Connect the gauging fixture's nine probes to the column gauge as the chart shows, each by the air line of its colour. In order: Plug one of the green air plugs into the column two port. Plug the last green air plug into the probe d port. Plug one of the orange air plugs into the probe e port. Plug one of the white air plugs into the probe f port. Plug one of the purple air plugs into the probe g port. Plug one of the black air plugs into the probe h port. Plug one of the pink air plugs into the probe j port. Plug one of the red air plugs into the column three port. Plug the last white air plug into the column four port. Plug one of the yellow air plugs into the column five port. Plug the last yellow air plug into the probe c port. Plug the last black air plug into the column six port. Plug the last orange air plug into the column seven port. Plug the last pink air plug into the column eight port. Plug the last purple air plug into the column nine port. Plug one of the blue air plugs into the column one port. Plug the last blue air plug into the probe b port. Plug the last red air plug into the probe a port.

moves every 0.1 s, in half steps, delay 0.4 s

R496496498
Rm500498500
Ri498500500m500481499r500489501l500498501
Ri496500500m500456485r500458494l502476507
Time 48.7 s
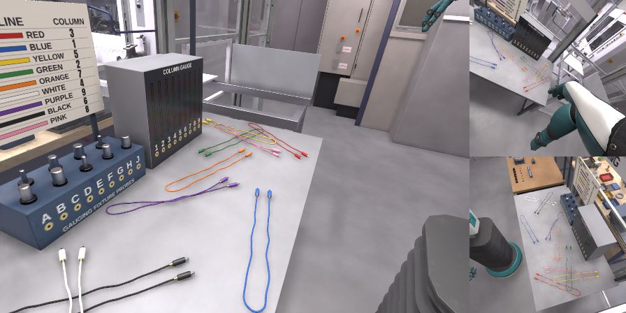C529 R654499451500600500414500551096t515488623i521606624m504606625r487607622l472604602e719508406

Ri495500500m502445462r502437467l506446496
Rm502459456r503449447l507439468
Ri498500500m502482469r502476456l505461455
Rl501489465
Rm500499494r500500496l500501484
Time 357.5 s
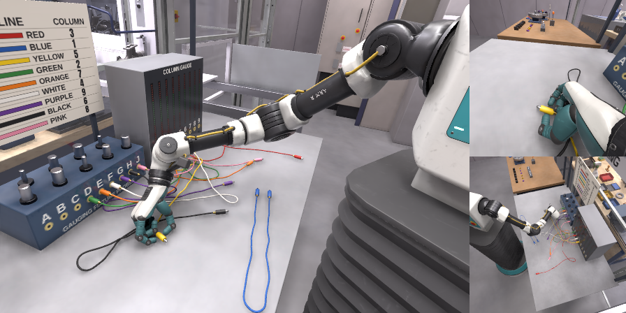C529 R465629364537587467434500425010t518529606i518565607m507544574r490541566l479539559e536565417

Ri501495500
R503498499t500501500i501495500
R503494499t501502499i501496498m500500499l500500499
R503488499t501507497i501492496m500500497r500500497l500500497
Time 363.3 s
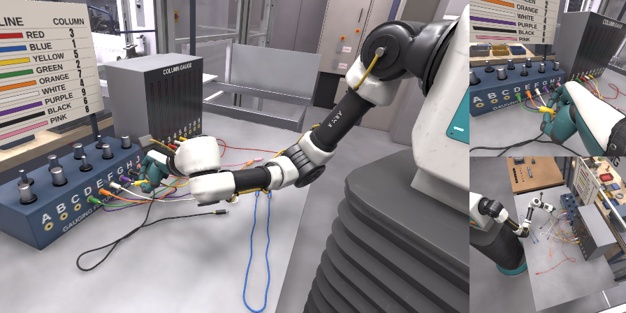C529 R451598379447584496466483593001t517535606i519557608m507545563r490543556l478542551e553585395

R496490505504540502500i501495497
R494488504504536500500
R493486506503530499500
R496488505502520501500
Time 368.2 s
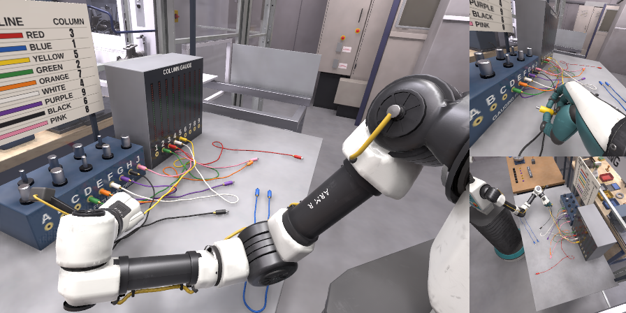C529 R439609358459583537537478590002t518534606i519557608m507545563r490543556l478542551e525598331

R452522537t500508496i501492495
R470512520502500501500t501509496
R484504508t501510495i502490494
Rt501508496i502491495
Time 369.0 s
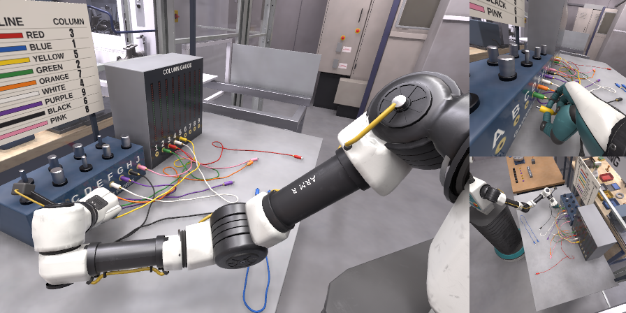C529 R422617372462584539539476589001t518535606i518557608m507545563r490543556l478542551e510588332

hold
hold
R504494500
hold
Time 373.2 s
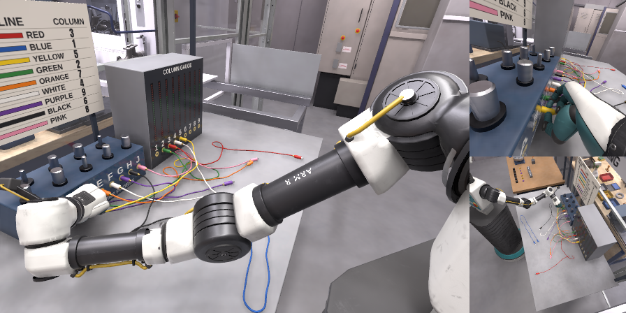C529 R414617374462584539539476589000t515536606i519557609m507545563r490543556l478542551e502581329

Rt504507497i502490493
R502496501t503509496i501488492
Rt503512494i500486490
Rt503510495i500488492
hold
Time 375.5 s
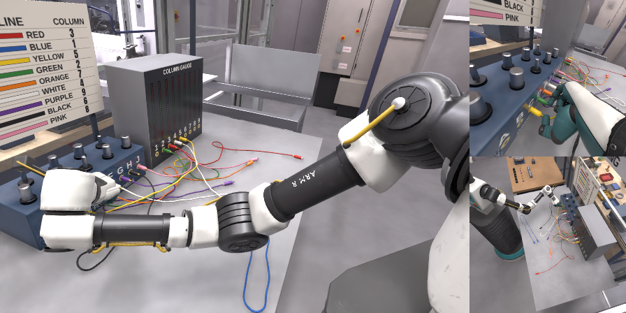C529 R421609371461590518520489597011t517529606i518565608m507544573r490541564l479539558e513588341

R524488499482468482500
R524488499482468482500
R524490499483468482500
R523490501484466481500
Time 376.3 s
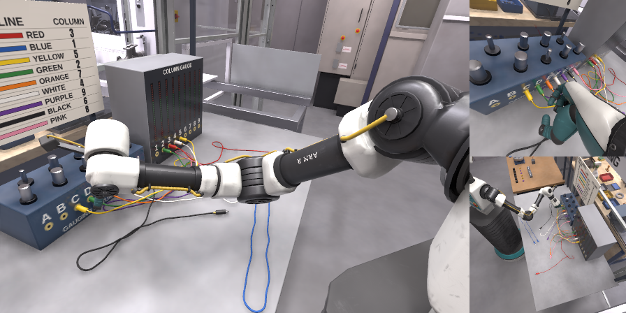C529 R430606370482596480478516596011t517529606i518565608m507544574r490541566l479539559e521579368

R520492499491466479500
R520494499491466479500
R520494499491466479500
R517492501493466480500
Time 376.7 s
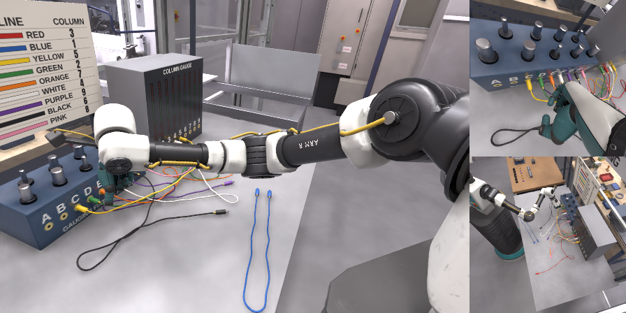C529 R435605369501595469460529587011t517529606i518565608m507544574r490541566l479539559e523570378

R515492500494466478500
R514494497496466479500
R514494497496466479500
R514494497498466480500
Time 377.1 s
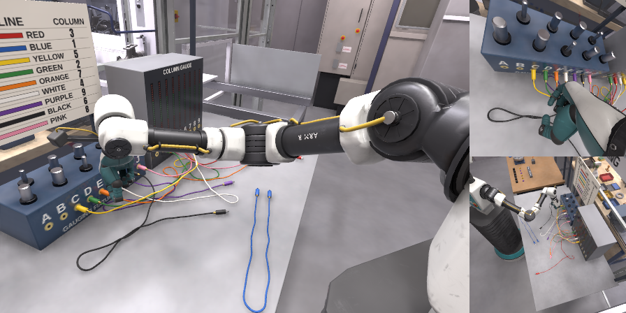C529 R439604369522592466446540574011t517529606i518565608m507544574r490541566l479539559e522565381

R518492499499470482500
R520492498499478487500
R518492499499488493500
hold
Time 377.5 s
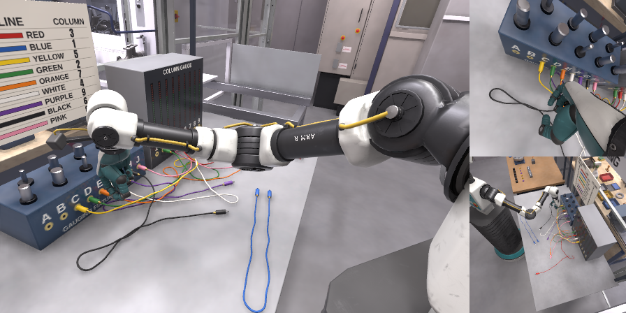C529 R443603370542586470437551559011t517529606i518565608m507544574r490541566l479539559e517567376

R504496500
hold
R501498498502500501500
hold
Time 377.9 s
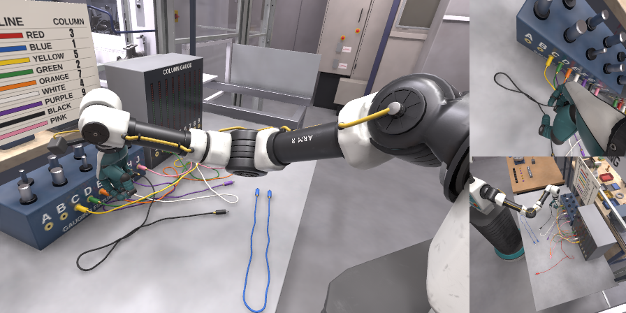C529 R446602370554581477434558548011t517529606i518565608m507544574r490541566l479539559e515568374

hold
hold
hold
hold
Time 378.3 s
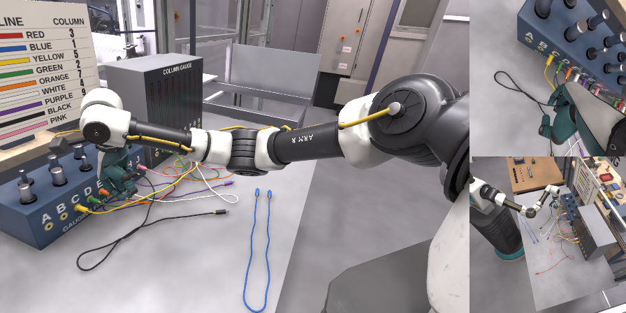C529 R446602370555581478434558548011t517529606i518565608m507544574r490541566l479539559e515568374

hold
R502496496
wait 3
B499499500
B497497502
B493493505
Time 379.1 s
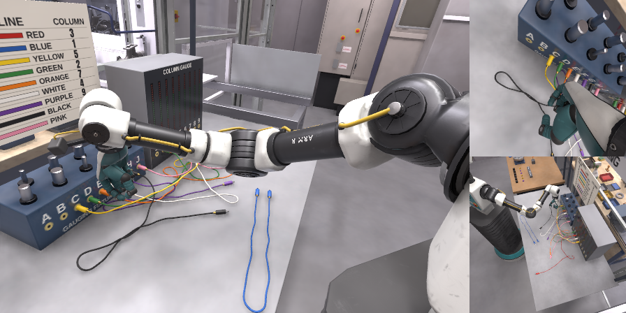C529 R446602370555581478434558548011t517529606i518565608m507544574r490541566l479539559e515568373

B488489507
B483485509
B479482512
B476478514
B473475516
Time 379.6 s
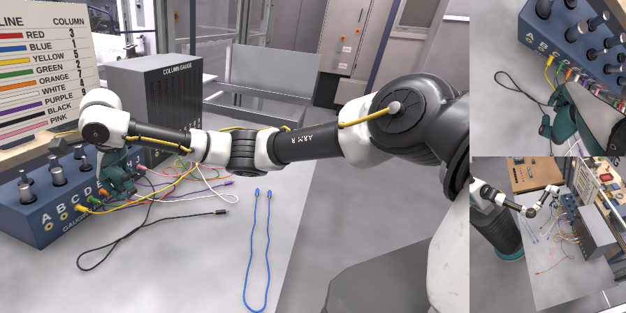C529 R446602370555581478434558547011t517529606i518565608m507544574r490541566l479539559e515568375

B470473517
R503498499 B468471518
B468470519
B467469520
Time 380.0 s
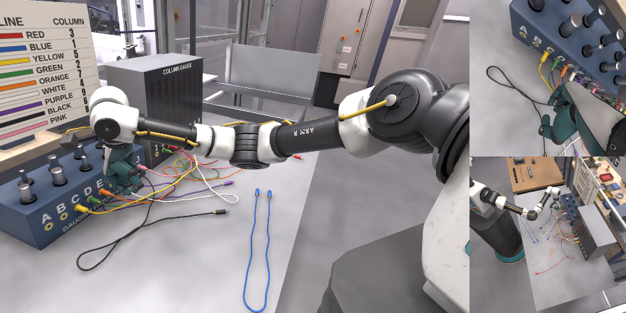C529 R448602376555581480432558545011t517529606i518565608m507544574r490541566l479539559e517568383

B467469520
B467470519
B468471518
B470473517
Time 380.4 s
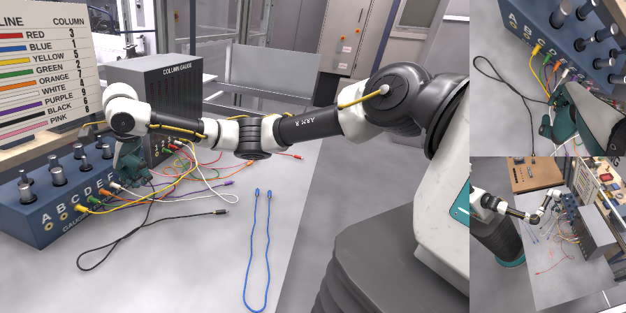C529 R451602385556581483430558541011t517529606i518565608m507544574r490541566l479539559e519568395

B473475516
B476478514
B480481512
B484485509
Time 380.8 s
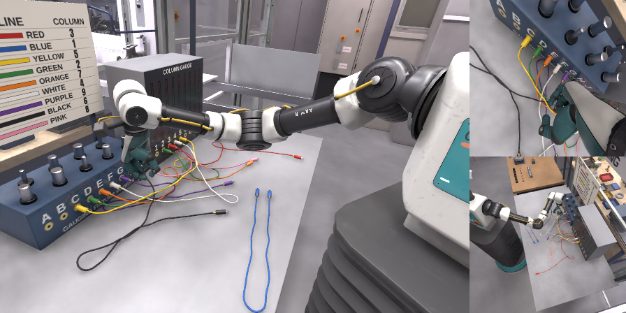C529 R453603395557581486427558537011t517529606i518565608m507544574r490541566l479539559e521568408

B488489507
B492493504
hold
hold
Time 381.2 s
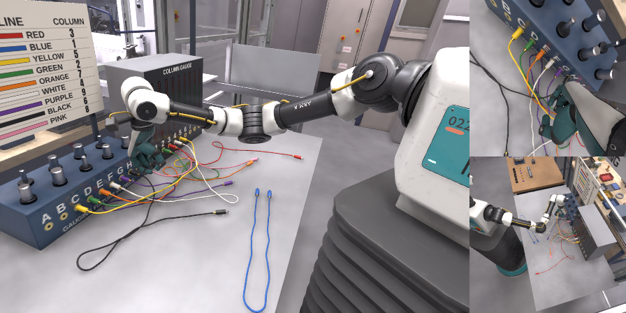C529 R454602402558581488426558534011t517529606i518565608m507544574r490541566l479539559e521568418

hold
hold
hold
hold
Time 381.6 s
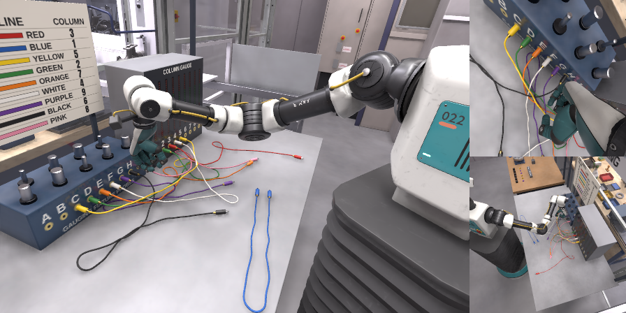C529 R455602405558581489425558533011t517529606i518565608m507544574r490541566l479539559e522568422

hold
hold
hold
R508494497499492502500
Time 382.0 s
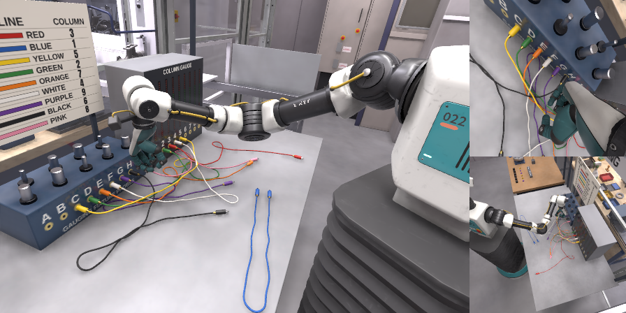C529 R455603404558581489426558533011t517529606i518565608m507544574r490541566l479539559e521568422

R511492494497482503500
R514492493493472501500
R516494493488466497500
R516498493488464493500
R516498493487464490500
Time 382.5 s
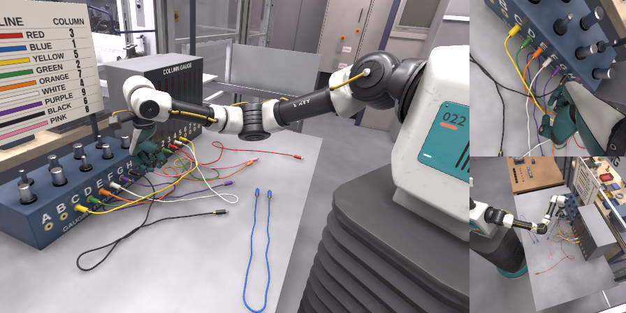C529 R455602404558581490425558532011t517529606i518565608m507544574r490541566l479539559e522568423

R515498491487464488500
R517498490487464490500
R520500489486464492500
R522500489485462494500
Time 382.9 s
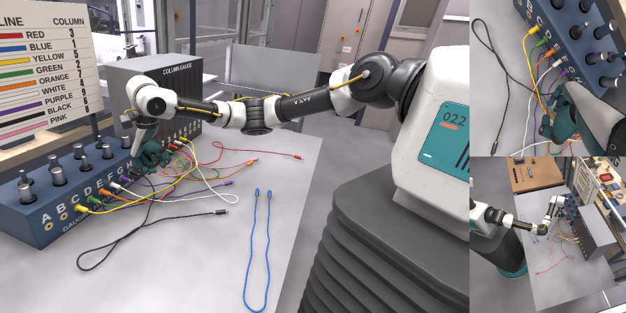C529 R457602403560580498421560512011t517529606i518565608m507544574r490541566l479539559e523565427

R524500488485462494500
R524502488484462496500
R525502486486464497500
R527502487486464497500
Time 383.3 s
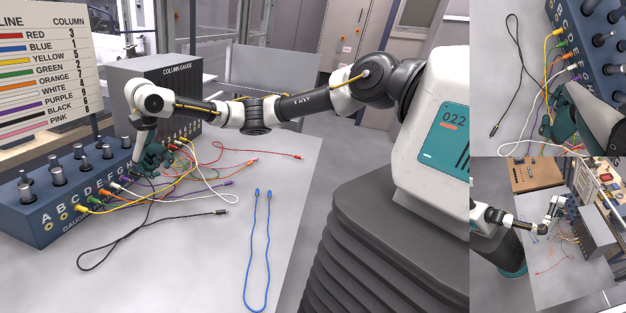C529 R460602402565576506425565487011t517529606i518565608m507544574r490541566l479539559e523565426

R527502487484464496500
R527504487484464496500
R527504487483464495500
R528504485483464495500
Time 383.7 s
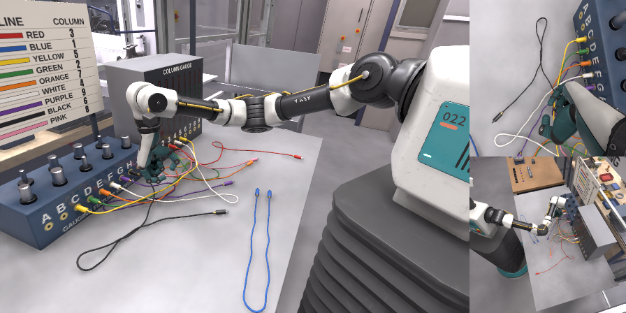C529 R465603400565574516434565462011t517529606i518565608m507544574r490541566l479539559e524564428

R528504485482464497500
R528504485482464497500
R529504488482466497500
R529504486480466496500
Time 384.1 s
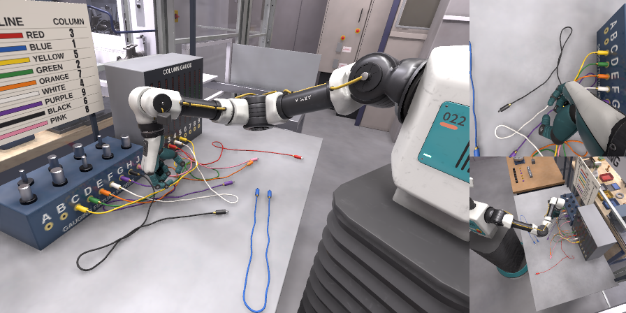C529 R470605398562575524449562440011t517529606i518565608m507544574r490541566l479539559e525563430

R529504486480466496500
R528506485478466495500
R527508487477468497500
R527508487476470496500
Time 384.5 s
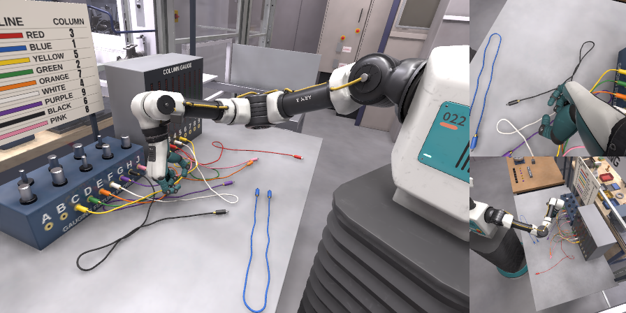C529 R474606396557577529467554423011t517529606i518565608m507544574r490541566l479539559e526563432

R529508488473470498500
R528508490473472498500
R525508491470476500500
R525510491467480502500
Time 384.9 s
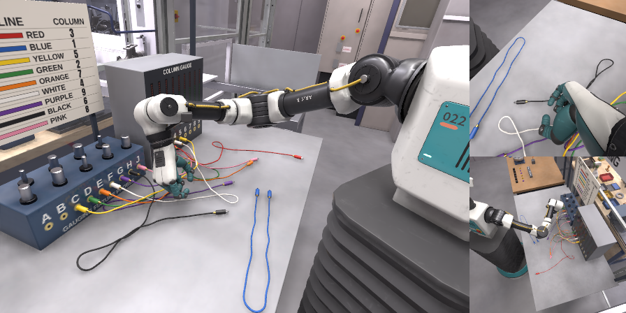C529 R479608393552580531488543410011t517529606i518565608m507544574r490541566l479539559e527563433

R525512493465482501500
R525514493467480497500
R525518493474480494500
R525522493484484491500
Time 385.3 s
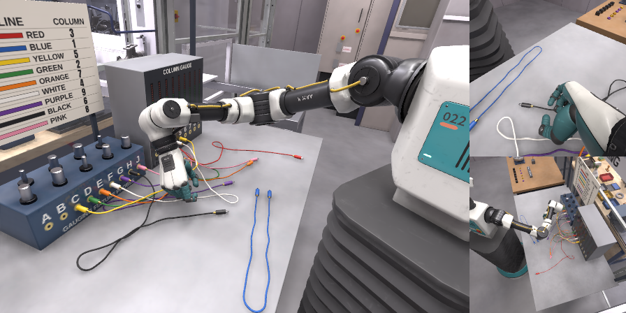C529 R484610391548584525506525403011t517529606i518565608m507544574r490541566l479539559e529561436

R519520497492490492500
R512514498
R506506500500500500500
hold
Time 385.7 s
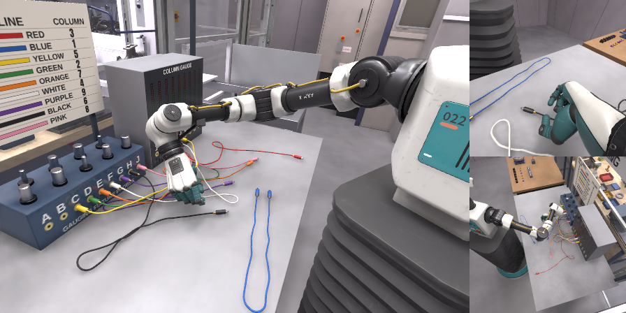C529 R489614389546588513520504402011t517529606i518565608m507544574r490541566l479539559e531560438

hold
hold
R525512502
R550530505
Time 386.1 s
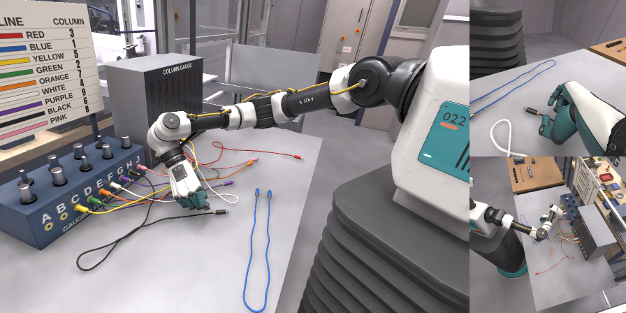C529 R491618389549587511524499403011t517529606i518565608m507544574r490541566l479539559e531564436

R558540506500502500500
R545538506
R527532502
R515526500
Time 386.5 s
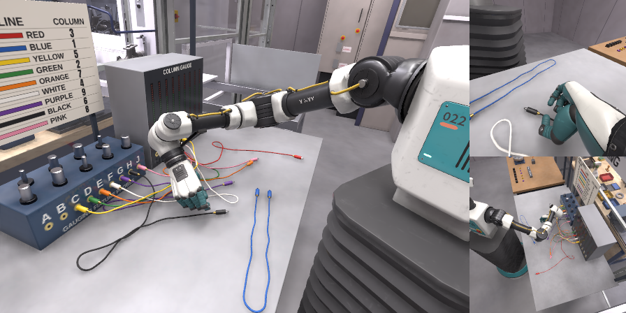C529 R492618389548587511524500403011t517529606i518565608m507544574r490541566l479539559e532563437

R505518498
R501510498
R500506500
Ri499500500
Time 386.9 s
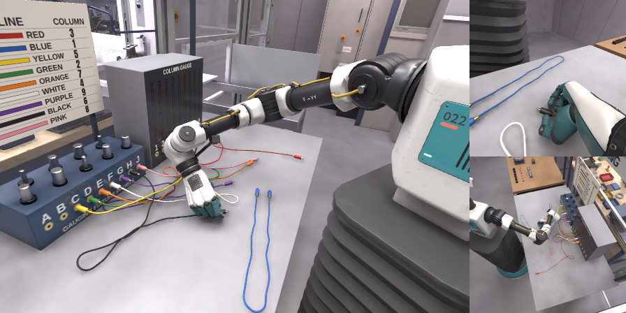C529 R501626391548587511523500403011t517529606i518565608m507544574r490541566l479539559e536560442

Rm499500501
hold
Rt498500501
Rt499504501i500496501
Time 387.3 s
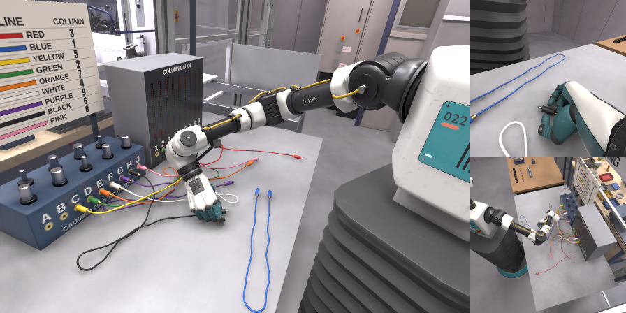C529 R502629390548587511523499403010t518529606i518565608m507544574r490541566l479539559e537563441

R502502501
Rt499504501
R503500499t499503500i501495500
hold
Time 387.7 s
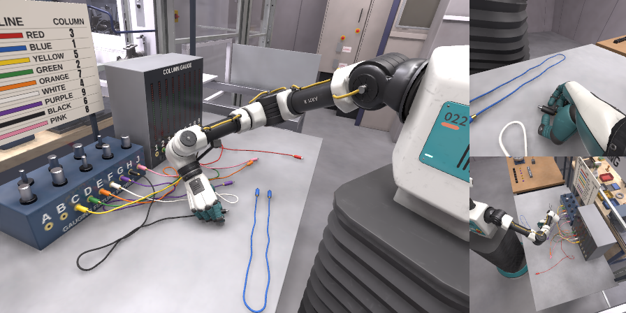C529 R502629391548587511523499403010t518529606i518565607m506544574r490541566l479539559e537563441

R503500499t499501500i501495500
R503496499t499499500i500499500
R503492499t499503498i500496498m500500498r500500498l500500499
R501484498t500508495i501492495m501500497r500500497l501500497
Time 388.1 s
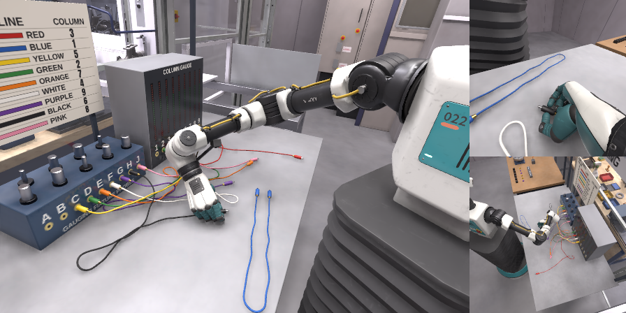C529 R502629391548587511523499403005t519533606i518561608m506544574r490541566l479539559e537562442

R501468498t501508496i501493496
R501452498t501505498i501495498m500500497r500500497l501501497
R503440499t501504499m500500497r500500497l501500497
R501442498m500500497
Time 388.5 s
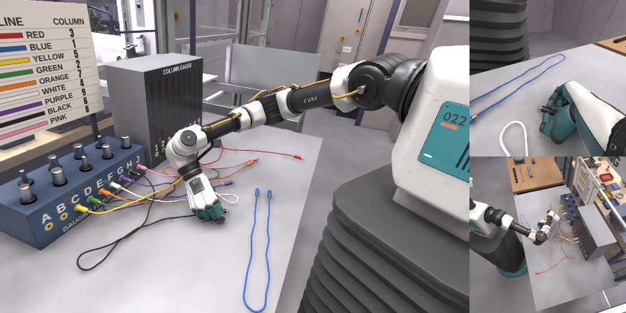C529 R502628391548587511523500403003t518533606i519558608m506544574r490541566l479539559e537562442

R503462499m500500497r499500497l500500498
hold
Rm500500497r500501497l500501498
R501498498
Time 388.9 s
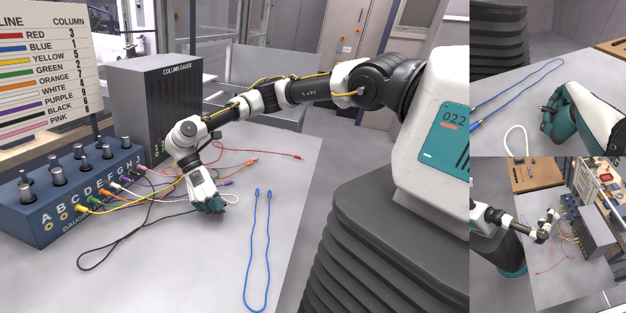C529 R502621391548587511523500403001t518534606i519557607m506544570r491541562l479539555e534551445

Rm500500497r500501498l500501498
hold
R496488498504504502500
R486474497507508503500m500501499r499501499l500501499
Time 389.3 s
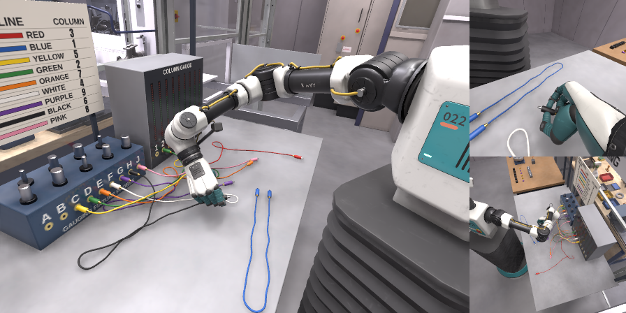C529 R502616391548587511523500403001t518534606i519557607m506544567r490540559l479540553e532544446

R476468495515512506500
R473472493525514508500
R468478493531518508500
R462482493532522507500
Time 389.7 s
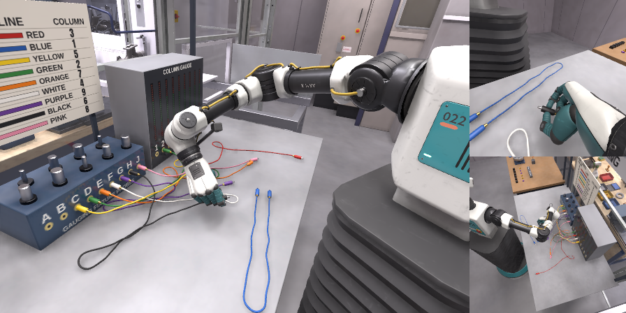C529 R502616391548587511522500402001t518534606i519557607m506544564r490541557l479541551e532543446

R460484492527528507500
R458486491523532507500t501505498r500501500
R457486493518534508500
R457488493516534509500t501504498
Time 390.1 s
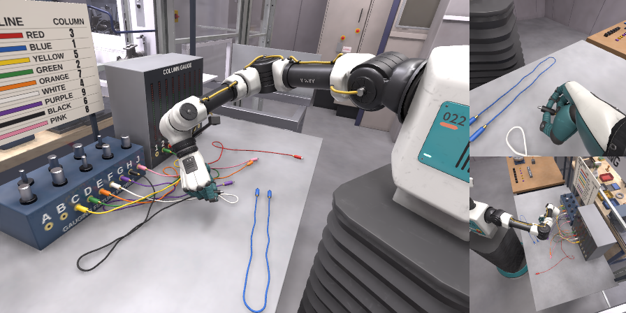C529 R496611390546587519513515402002t518534606i519557607m506545563r490542556l478542551e530539446

R457488493514536508500
R458488491512536507500
R456488493510538506500
R456490493508538506500
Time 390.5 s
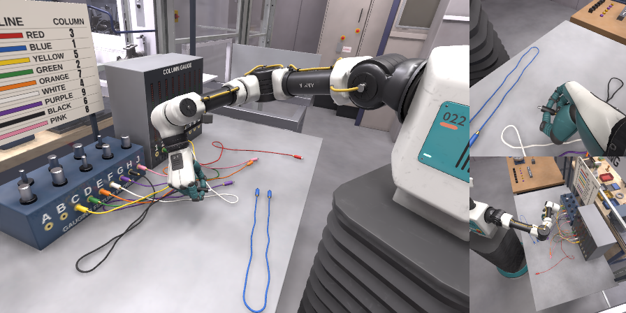C529 R488608389547585524491531405002t518534606i519557607m506545563r490543556l478542551e530546444

R457492493508538506500
R460492492507538505500
R460490492507540505500
R460490492505540504500
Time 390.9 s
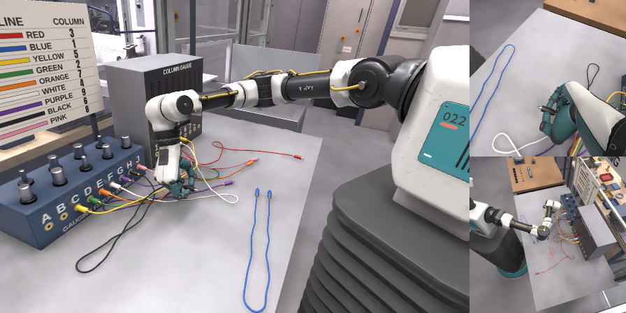C529 R479607388548585519467538414002t519534606i519557607m506545563r490543556l478542551e529550442

R462492493505540504500
R464492494503538503500
R464492494504540502500
R466492494504540502500
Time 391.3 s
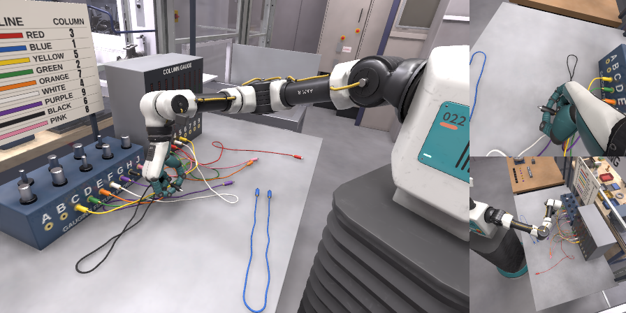C529 R470605386550586510445541427002t519534606i519557607m506545563r490543556l478542551e529555439

R470494494501540503500
R472494495500538504500
R476494496500538504500
R476494495501540503500
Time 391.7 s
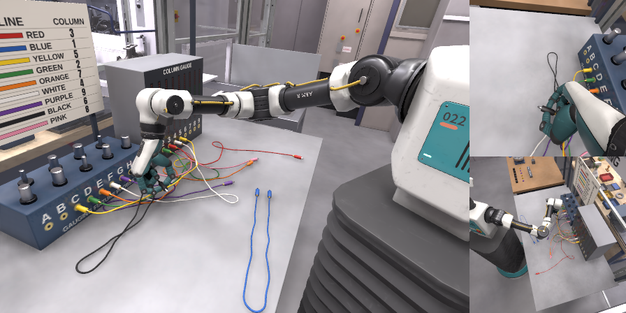C529 R462604385550587499427541446002t519534606i519557607m506545563r490543556l478542551e527559436

R476492495502536501500
R473492493500528500500
R478492495500516500500
hold
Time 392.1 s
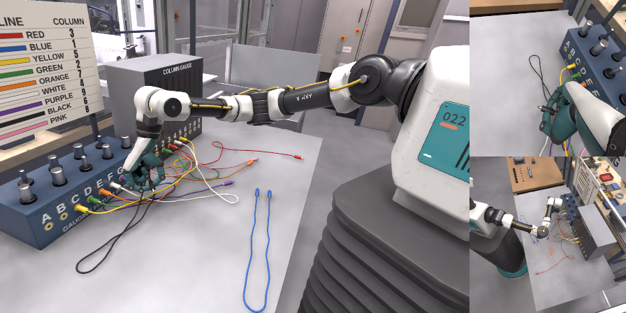C529 R456604384546588486414540468002t519534606i519557607m506545563r490543556l478542551e527561434

hold
R503496499
hold
B500500499
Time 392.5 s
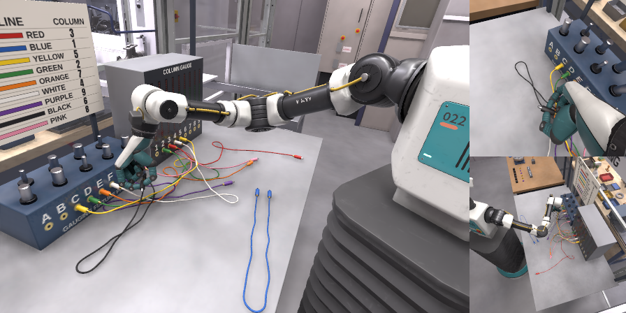C529 R451603383543588477410540486002t519534606i519557607m506545563r490543556l478542551e526565430

B500500492
B500500478
B500500462
B500500448
B500500438
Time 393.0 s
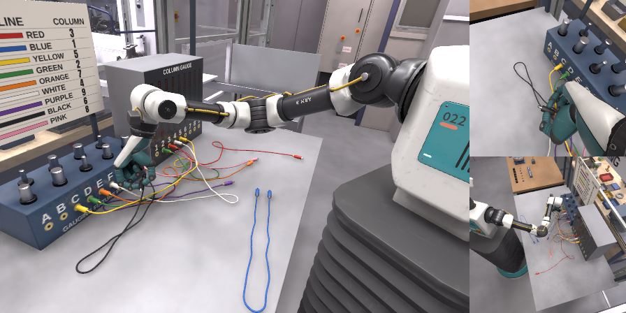C529 R451603383542588477409540486002t519534606i519557607m506545563r490543556l478542551e526566429

B500500431
B500500427
B500500428
B500500435
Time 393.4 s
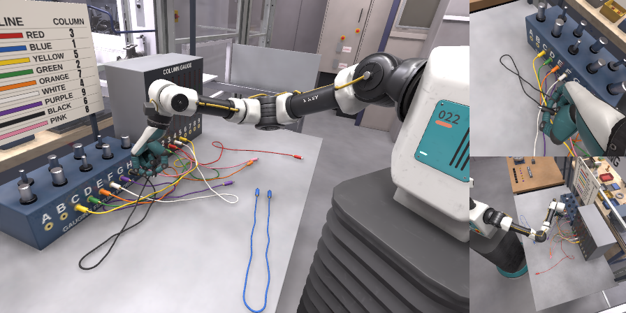C529 R456603402539588472409540497002t519534606i519557607m506545563r490543556l478542551e535566437

B500500444
B500500457
B500500472
B500500487
